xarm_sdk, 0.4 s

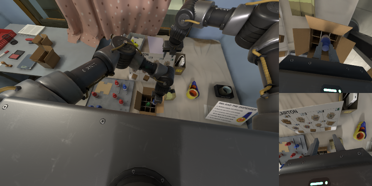R 645 -122 390, 26 0 -97, 11 -99 3, 46. L 375 -84 208, 0 0 -100, -100 1 0, 22. Base. Camera 110 8 874, 41 6 -91, 14 -99 0
right.set_servo_cartesian([644.5, -121.8, 389.6, 178.2, -14.8, 6.7])
right.set_gripper_position(356)
left.set_servo_cartesian([375.1, -83.9, 207.7, 180.0, 0.0, -90.4])
left.set_gripper_position(167)
base.move(0.0, 0.0, 0.0)

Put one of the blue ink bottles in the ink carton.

right.set_servo_cartesian([644.1, -121.7, 389.9, 178.2, -14.8, 6.7])
left.set_servo_cartesian([374.9, -83.0, 197.3, 180.0, -0.1, -90.4])
left.set_gripper_position(0)
base.move(-0.1, 0.0, 0.0)
